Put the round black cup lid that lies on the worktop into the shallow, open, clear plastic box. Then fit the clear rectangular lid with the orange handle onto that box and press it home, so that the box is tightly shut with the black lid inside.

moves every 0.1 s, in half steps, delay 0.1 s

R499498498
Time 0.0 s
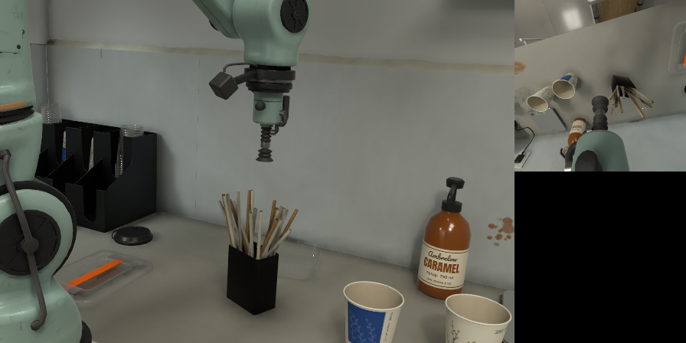C513 R505535424500600500410500543040e433444379

R492502507
R483510519500498500500
R469520539500494500500
R457528558500492500500
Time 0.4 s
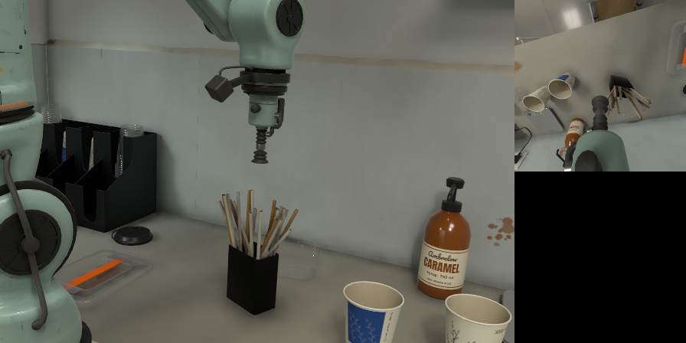C513 R500539431500600500409500541040e434444381

R450534569500492500500
R447538575502490499500
R445538576502490499500
R445538576500490500500
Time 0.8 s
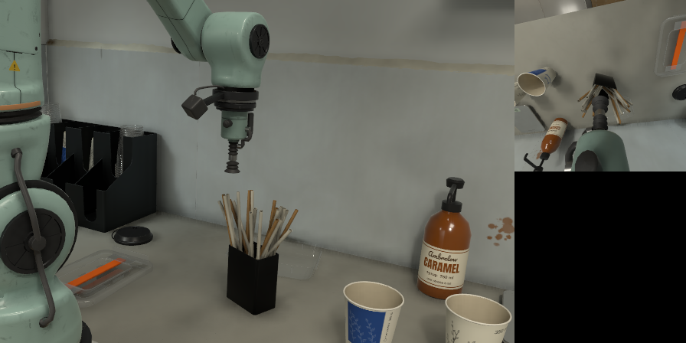C513 R490546446500600500406501535040e438444388

R445540576501490502500
R445540576503490501500
R445538576502490499500
R445536576500490500500
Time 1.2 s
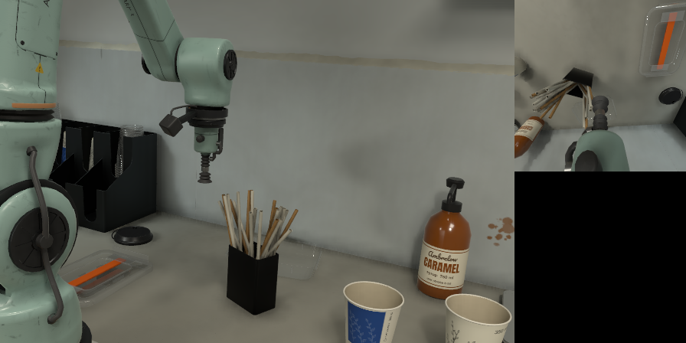C513 R476557465500600499404501526040e442446400

R445538576501490502500
R445540576503490501500
R445538576502490499500
R447538575500490500500
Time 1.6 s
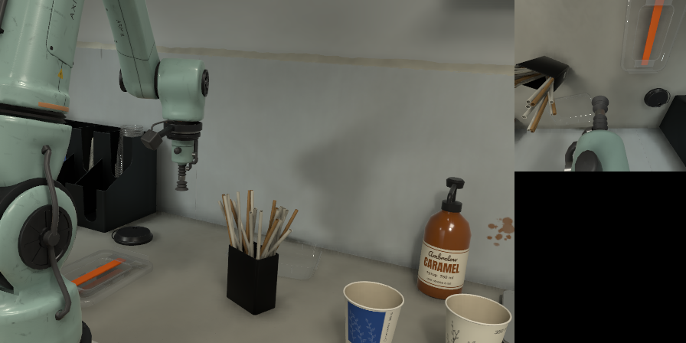C513 R463566483500600499402500519040e445451415

R445538576501490502500
R445540576503490501500
R447540575502490499500
R447540575502490499500
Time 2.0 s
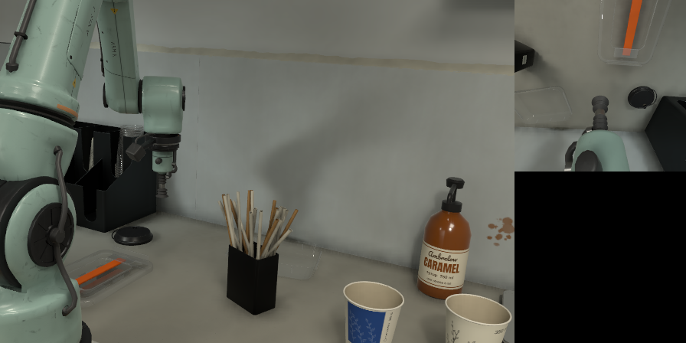C513 R451575500500600499401500511040e445458432

R448542573500490500500
R448544573501490502500
R449544574503490501500
R448546573502490499500
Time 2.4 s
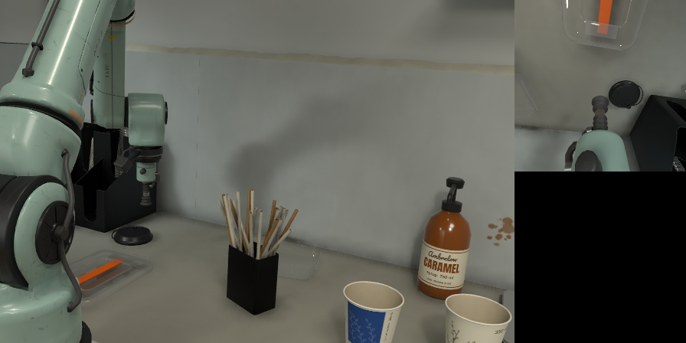C513 R439586517500600500400500503040e442469447

R450548569
R454548564
R461538553503498501500
R473528537
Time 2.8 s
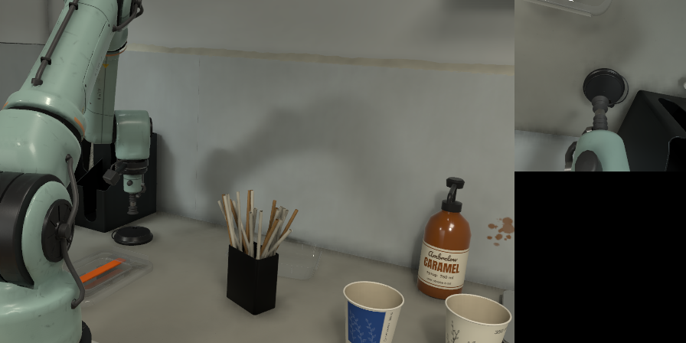C513 R430596531500600500400500501040e437481460

R483514519
R494504506500500500500
hold
hold
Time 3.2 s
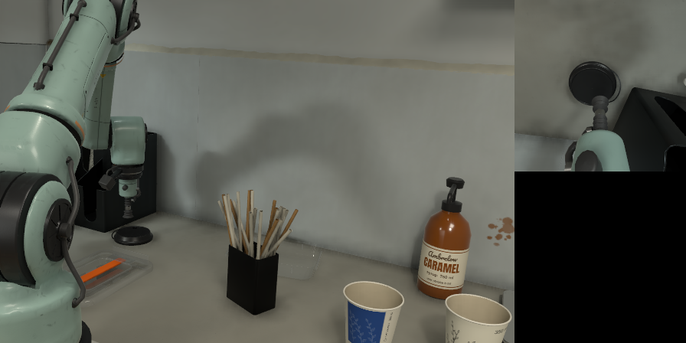C513 R428597532500600500400500501040e436484463

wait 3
R501496497
hold
R501496497
hold
hold
R501500497500500500460
R506508494
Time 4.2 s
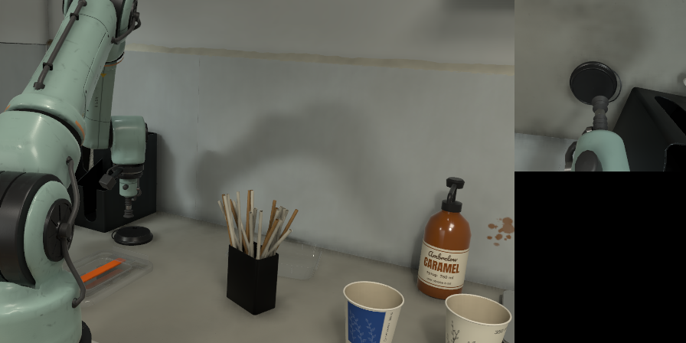C513 R429597532500600500400500501040e436484462

R512520493
R512528493
R512532493
R506530494
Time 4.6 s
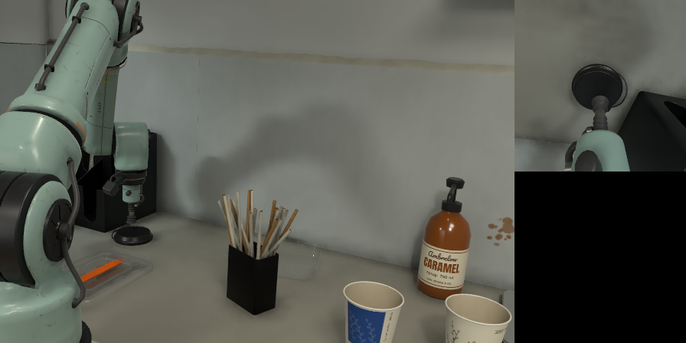C513 R431602531500600500400500501040e437487464

R502522496
R501510497
hold
hold
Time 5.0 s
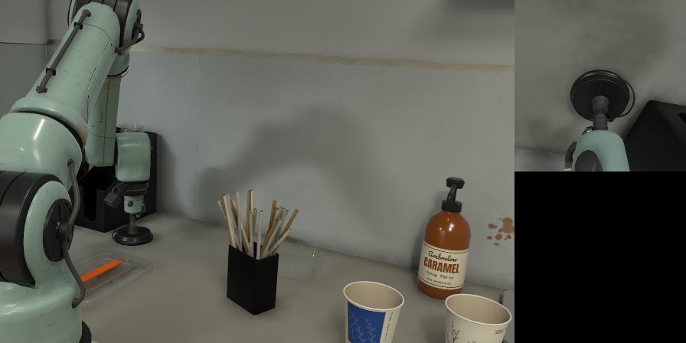C513 R432606531500600500400500501000e437488466

R499486498
R500472500
R505458497
R513450495e517472478
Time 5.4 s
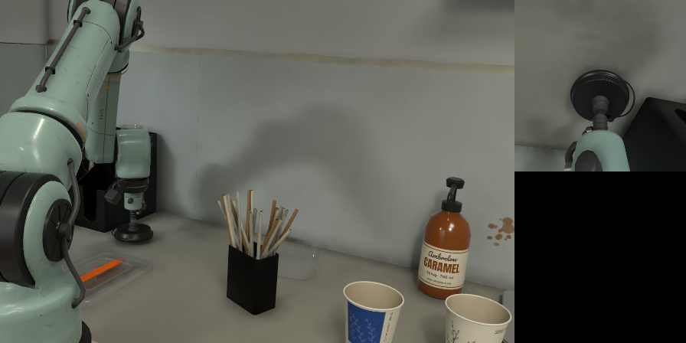C513 R432603531500600500400500501000e438485463

R515456494e518476480
R512470493
R506484494
hold
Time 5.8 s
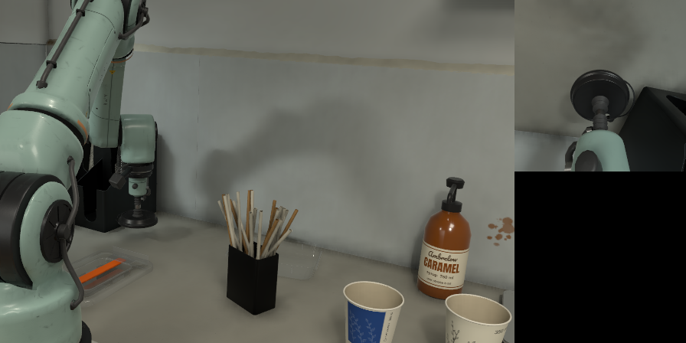C513 R435594530500600500400500501000e440481460

hold
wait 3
R497500499
hold
hold
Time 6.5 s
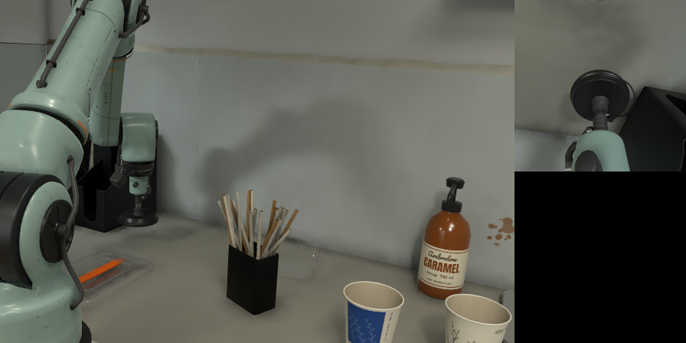C513 R435595530500600500400500501000e440481460

hold
R516492495
R536484490
R560478483500492500500
R580474478500484500500
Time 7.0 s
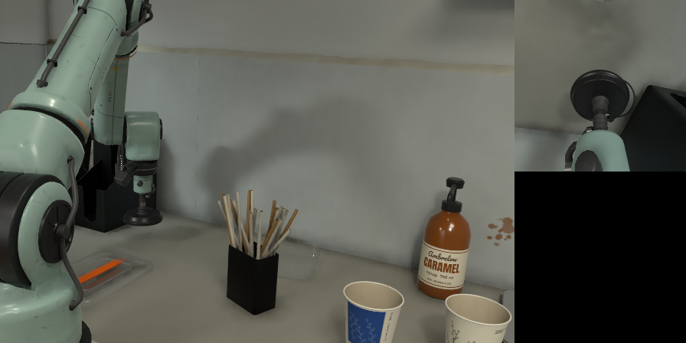C513 R441593529500600500400500500000e445479458

R594476478500482500500
R597480476500482500500
R600486474500482500500
R599488475499480498500
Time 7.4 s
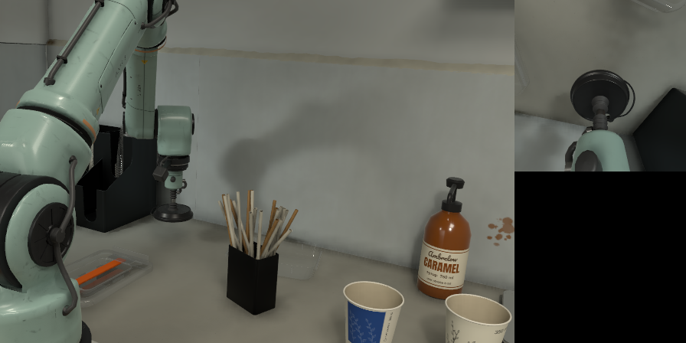C513 R462588524500600500401500486000e457476452

R601492475499480498500
R601496475500480500500
R600498474500480500500
R598498470502482499500
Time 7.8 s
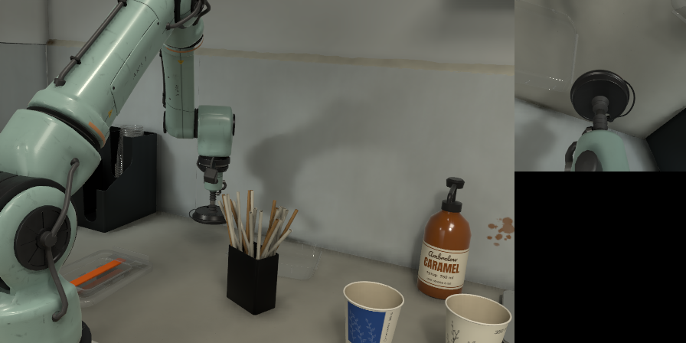C513 R485587519500600500404500471000e470477447

R598498466502482499500
R595498460499480498500e560508467
R585502450499480498500e553504464
R572504444500484500500
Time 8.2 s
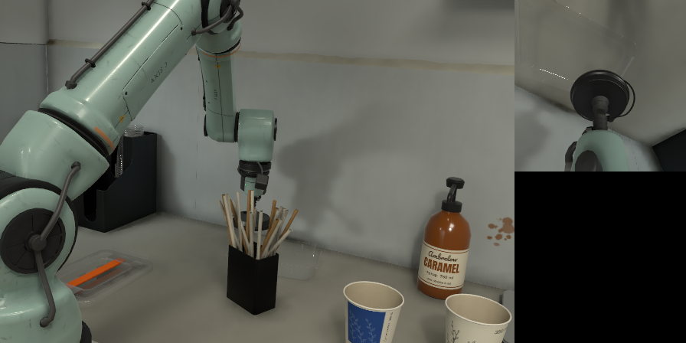C513 R507587511500600500410500457000e483478440

R552506453500490500500
R532508467
R513504483
R503498494
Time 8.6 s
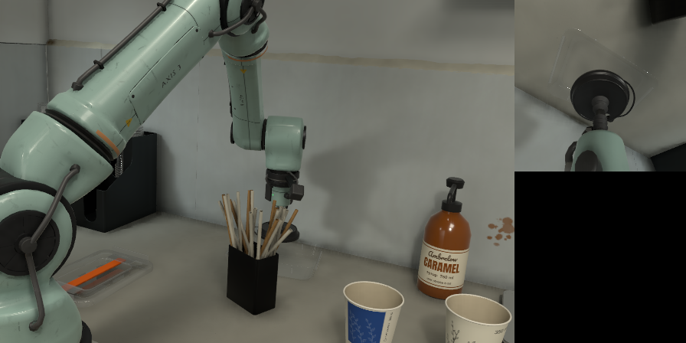C513 R517589502500600500413500451000e487478437

hold
hold
hold
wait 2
R496498500
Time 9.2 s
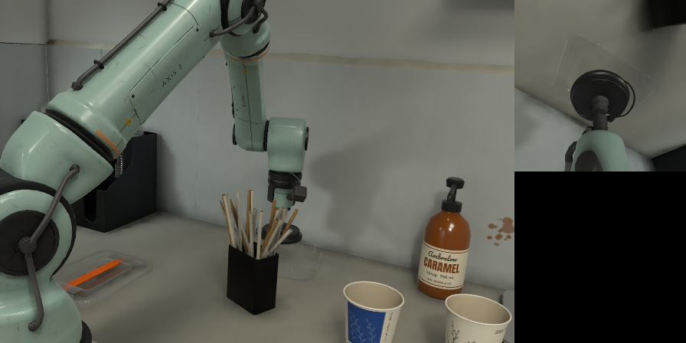C513 R517589502500600500413500451000e487478436

hold
hold
hold
R498508504
R498522508
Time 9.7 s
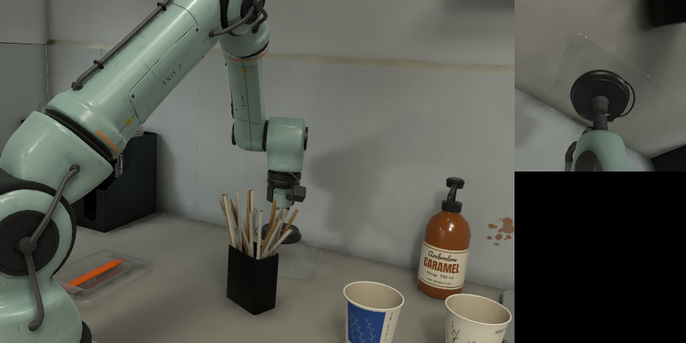C513 R517590503500600500413500451000e487479437

R497540511
R496550509
R496548505502500499500
R498540501
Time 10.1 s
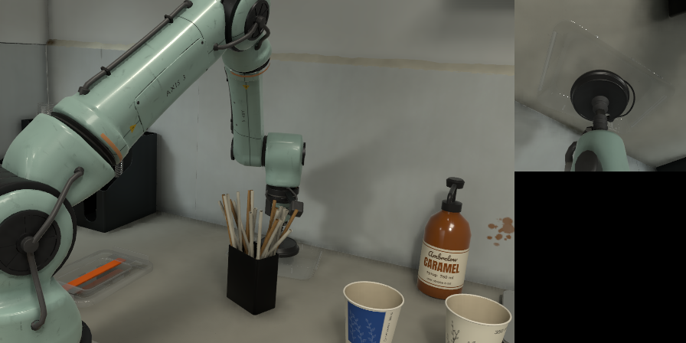C513 R517600505500600500413500451000e489485442

R497530499
R499520498
R499510498
R499502498500500500530
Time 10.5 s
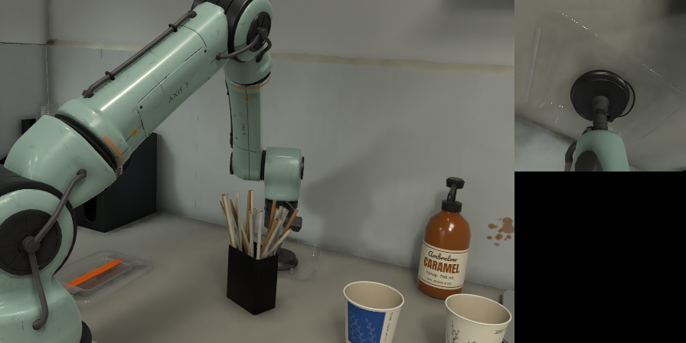C513 R517605505500600500413500451000e490488444

hold
hold
hold
R497498499
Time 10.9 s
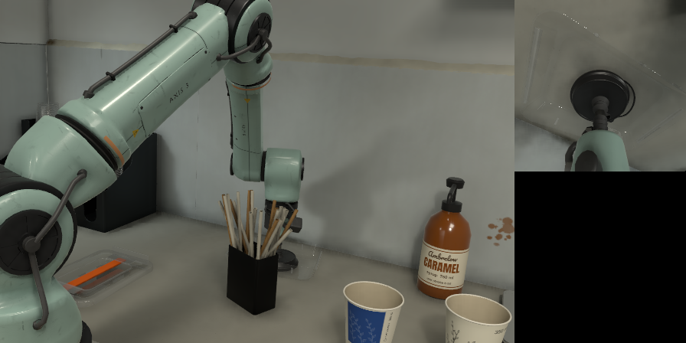C513 R517606505500600500413500451040e490488444

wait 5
R501498497
hold
hold
hold
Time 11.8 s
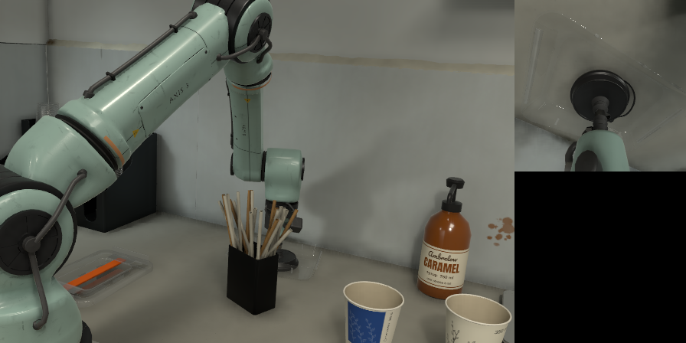C513 R517606505500600500413500451040e490488444

R497478499
R496458500500502500500
R482438508500512500500
R463426520500522500500
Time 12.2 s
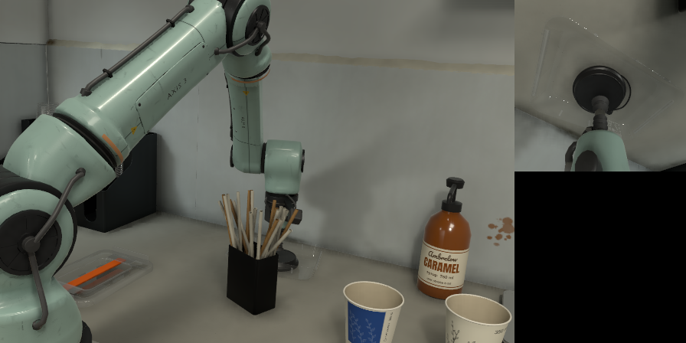C513 R515598506500600500411500455040e487483442

R438440532500530500500
R419462543500534500500
R410480548500536500500
R406490541500536500500
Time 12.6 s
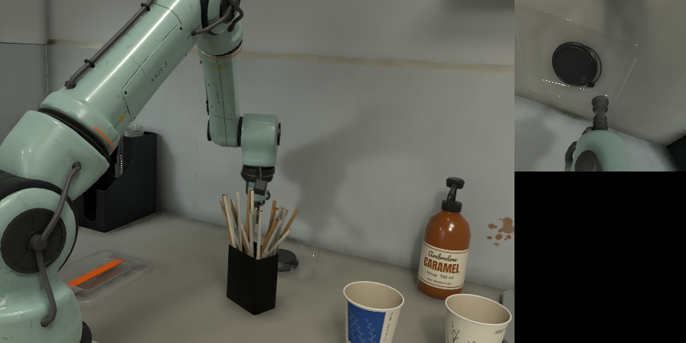C513 R499588515500600501402500479040e475478446

R402498518500536500500
R397498495500536500500
R400496475500536500500
R402498463501538502500
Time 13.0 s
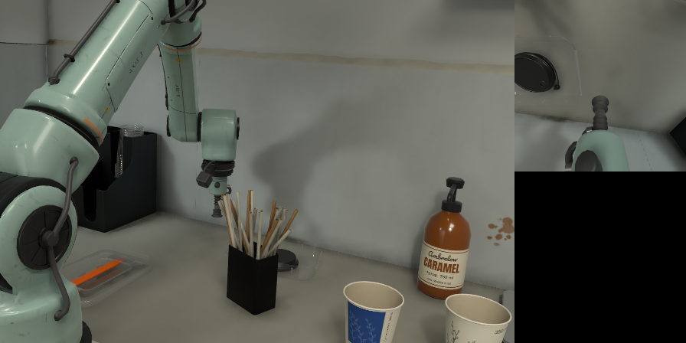C513 R477588515501600500400500507040e459473448

R405498453501538502500
R408498450498536501500
R410498446498536501500
R411500443500536500500e442474476
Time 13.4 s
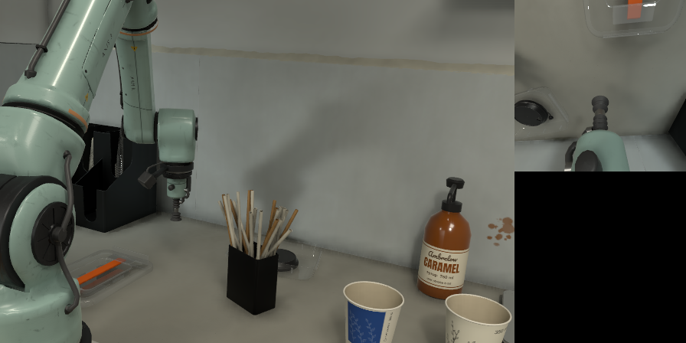C513 R456588504500600500406500535040e445466444

R411500443500536500500
R411502443500536500500
R411504443500536500500
R411506443498536501500
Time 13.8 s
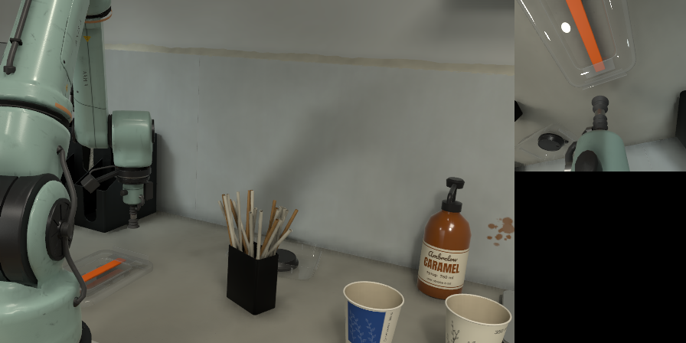C513 R434590489500600501422500563040e430462438

R415508446500534500500
R421510449500530500500
R437508460
R456506472501504502500
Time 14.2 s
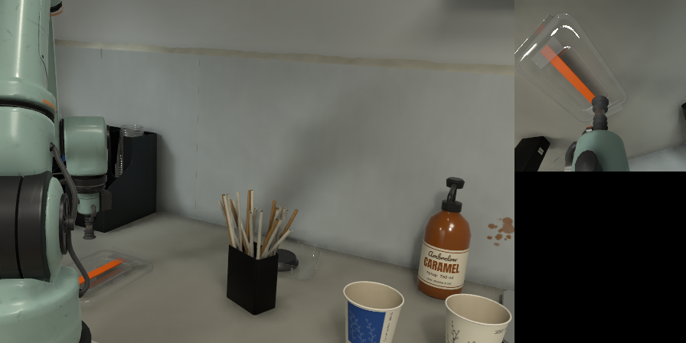C513 R419592480500600500434500575040e418460434

R479502484
R494498494500500500500
R499498498
hold
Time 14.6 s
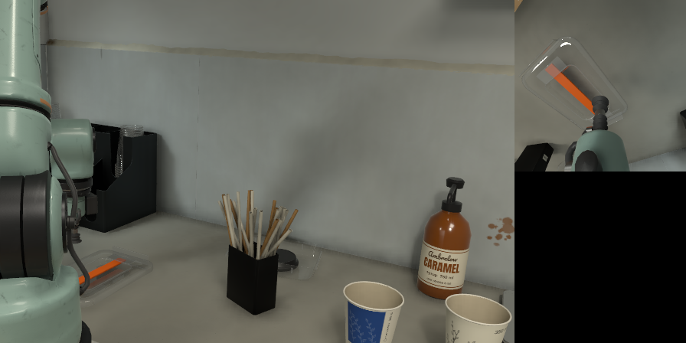C513 R417592478500600500434500575040e416460433

hold
R499514498500500500460
R498532497
R497544495500502500500
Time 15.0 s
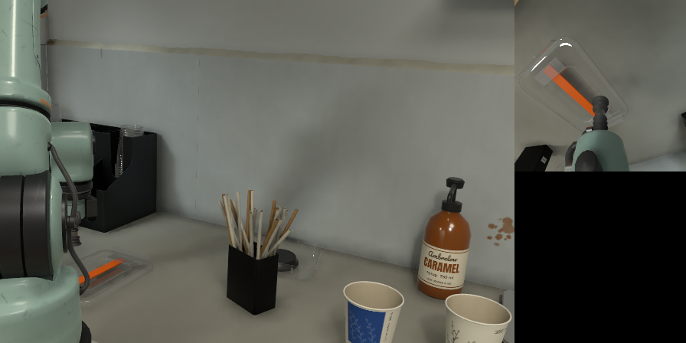C513 R416596478500600500434500575040e415462436

R497546495
R498540497
R499528498500500500500
R499512498
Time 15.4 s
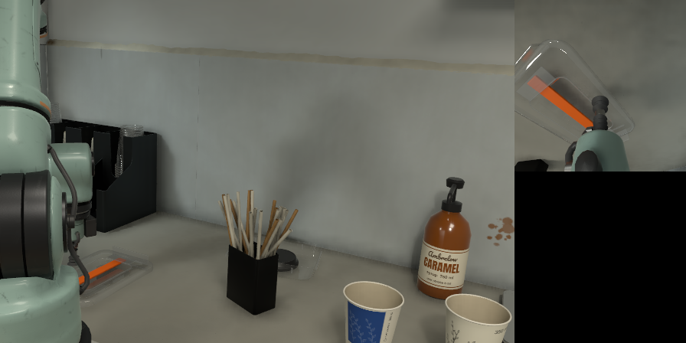C513 R416605478500600500435500576000e411468443

hold
R501500497
hold
hold
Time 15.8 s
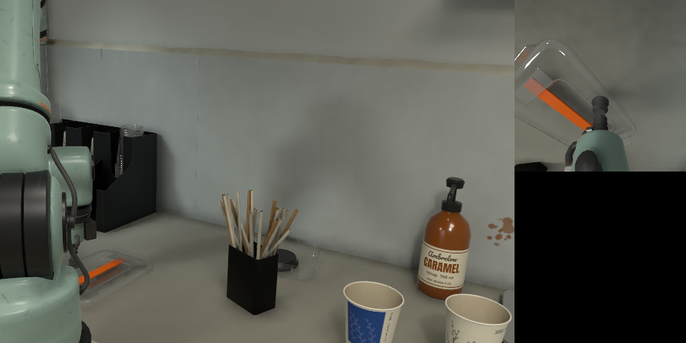C513 R416605478500600500435500576000e411468443

hold
R499488498
R502474499
R505458501
R510450501
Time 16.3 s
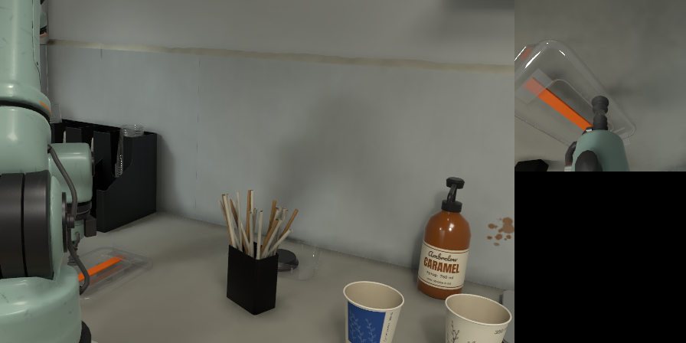C513 R417600478500600500435500576000e413465439

R511456503
R509470504
R506484503
hold
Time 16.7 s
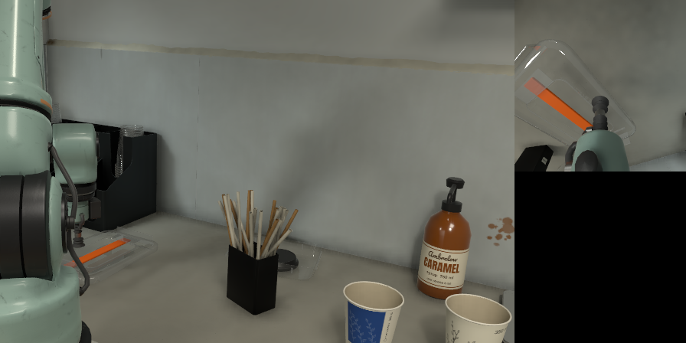C513 R419593479500600500435500576000e417461434

hold
R499498498
R502496499
R513490506500502500500
R528484516500506500500
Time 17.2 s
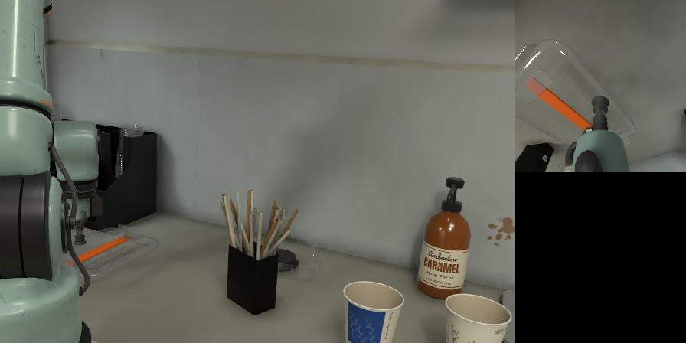C513 R419593479500600500435500576000e418461434

R548474527500516500500
R565468536500528500500
R573470541500534500500
R574474543499534498500
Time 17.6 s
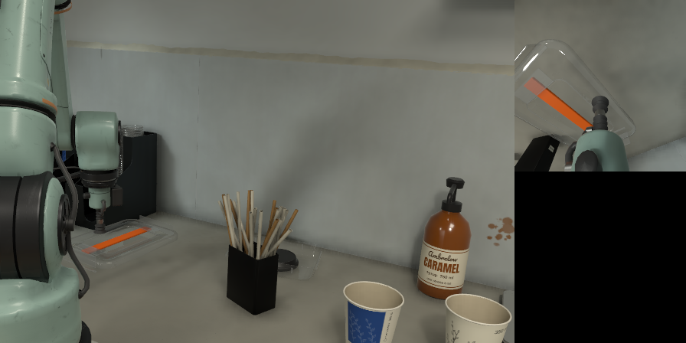C513 R431587486500600500448500585000e425460435

R577480545499534498500
R579484544500534500500e538512522
R581488543500534500500
R580490546502536499500
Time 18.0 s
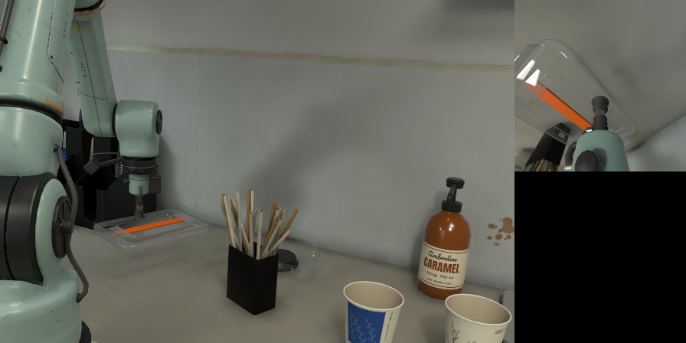C513 R449583497500600500472500596000e432463440

R578494547502536499500
R579496544500534500500
R581498543500534500500
R579498544499534498500
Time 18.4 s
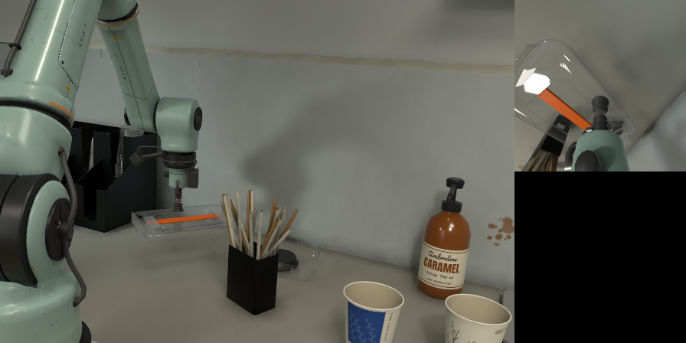C513 R467582507500600500499500600000e439469447

R581498543499536498500
R583498539502536499500
R585498534502534499500
R586498528500534500500
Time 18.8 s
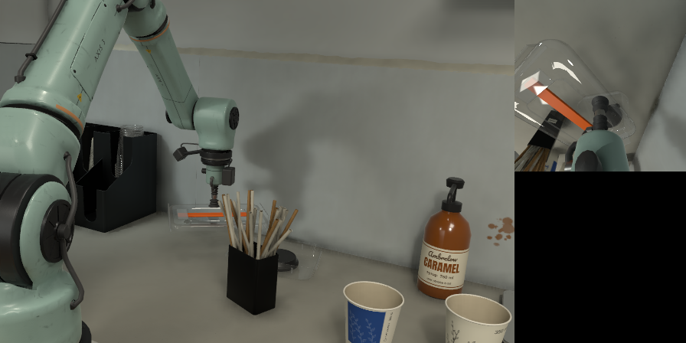C513 R487582518500600500530500595000e447477455

R590498515500534500500
R590498498502534499500
R585502487502532499500
R581504480500528500500
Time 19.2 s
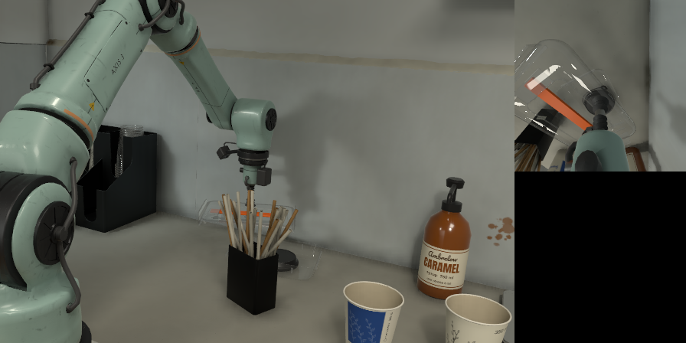C513 R505583520500600500551500586000e456483459

R563506481500516500500
R541506487
R521504492
hold
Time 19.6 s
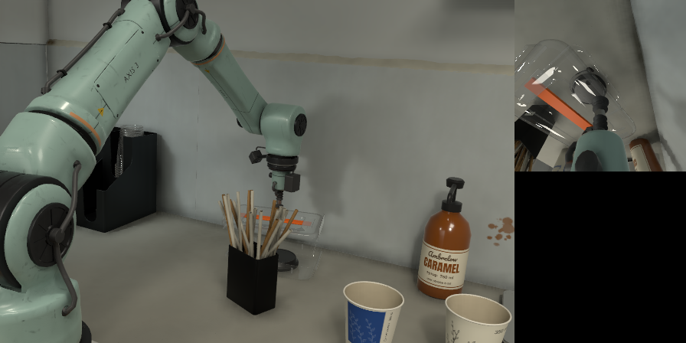C513 R517585517500600500560500580000e462486460

hold
hold
R499498498500502500500
hold
hold
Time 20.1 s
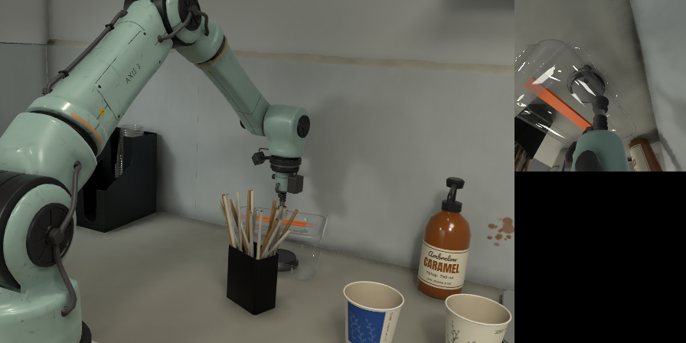C513 R518585517500600500560500580000e462486460

hold
R503510501499500510500
R507524500497500523500
R512532500497500527500
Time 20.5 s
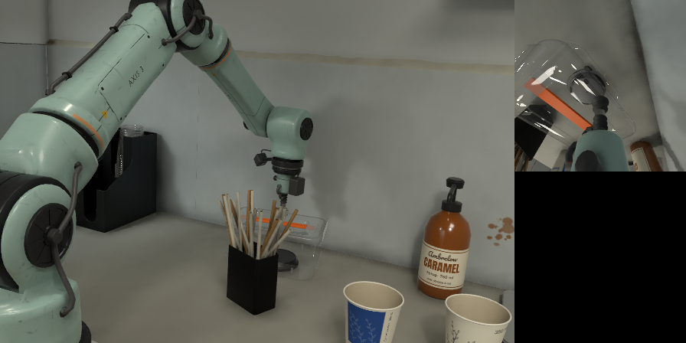C513 R519587517492600498560506580000e467490460

R512532500498500524500
R506530499500500516500
R501526497
R497518499
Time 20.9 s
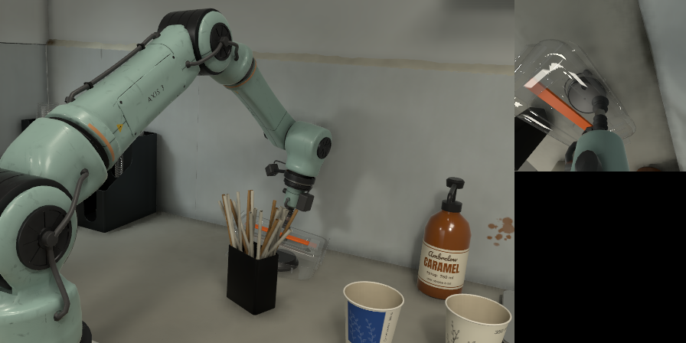C513 R520595517480598498559514580000e475497461

R497512499
R496504493505500497500
R491500489510502497500
R488498495509502499500
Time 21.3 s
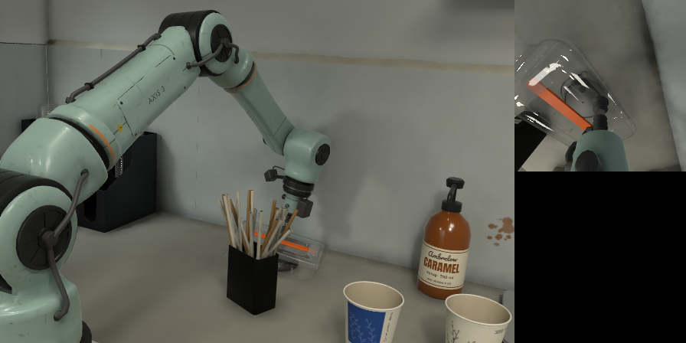C513 R520597516481598502559510580000e474495461

R485498502504500500500
R484498505502500499500
R486500504501500497500
R488506503499500491500
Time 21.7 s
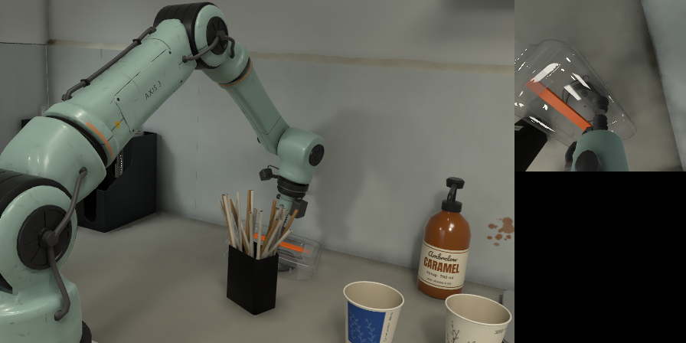C513 R517597517483598504560507580000e472494461

R489510502496500486500
R489512502495500484500
R493512500496500486500
R495514499497500490500
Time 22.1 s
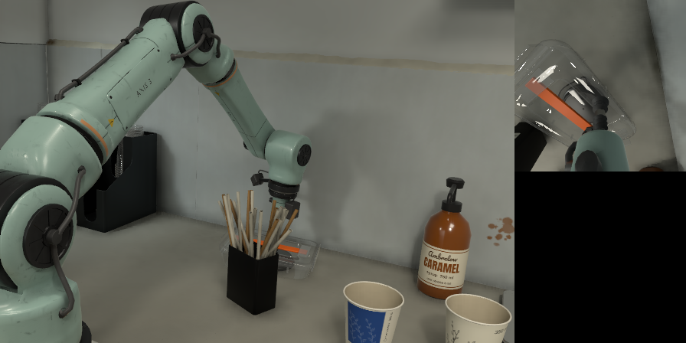C513 R515599518494600501560503580000e465494464

R497518499
R495522499499500498500
R493524500500500496500
R491522501
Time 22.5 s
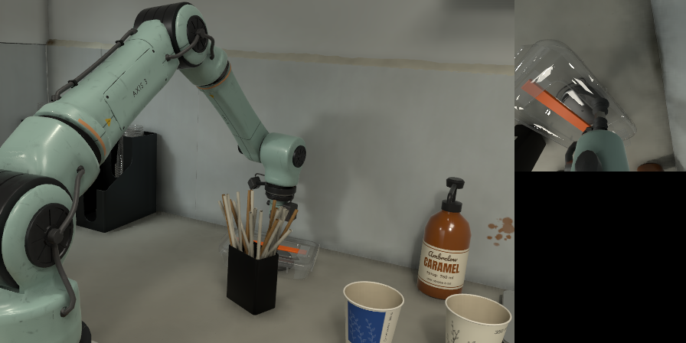C513 R515601518497600501560501580000e464495465

R487518501499500498500
R491510501499500498500
R493510500499500498500
hold
